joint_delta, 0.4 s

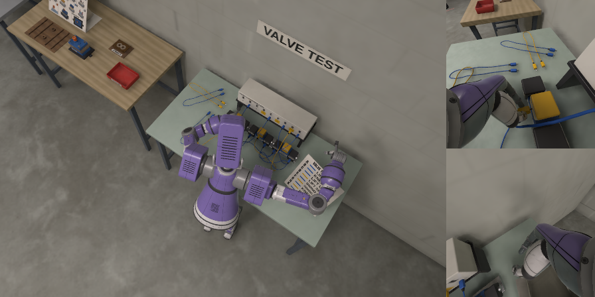R joints 61 101 -40 95 96 -66 78, 420 -522 325, 30 54 -79, 38 -82 -42, 14, tips 15 27 124, 15 68 125, 7 43 74, -10 40 66. L joints 62 28 -54 100 29 -103 143, 526 114 108, 32 -41 -85, -12 -91 40, 1, tips 15 -37 123, 17 -59 125, 7 -45 62, -10 -43 56. Torso joints 494. Base. Camera -582 -171 2198, 39 12 -91, 35 -94 2

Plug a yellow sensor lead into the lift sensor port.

R499496502496498498499500t500500500i500500500m500500500r500500499 L511483502471499507495499t506477490i504526488m500501501r500500500 B500500500
